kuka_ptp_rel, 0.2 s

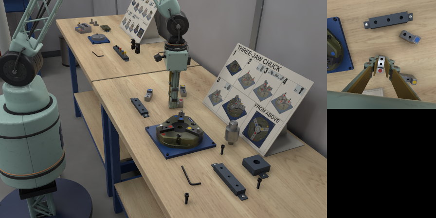R joints 20 27 123 0 30 -3, 606 -208 31, 0 0 -100, 28 96 0, 24. Torso joints 28. Base. Camera 53 -1352 717, 35 79 -50, 92 -39 3

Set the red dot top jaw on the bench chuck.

PTP_REL {A1 0.67, A2 -1.08, A3 0.16, A4 -0.02, A5 0.92, A6 -0.90}
GRIP(0.0)
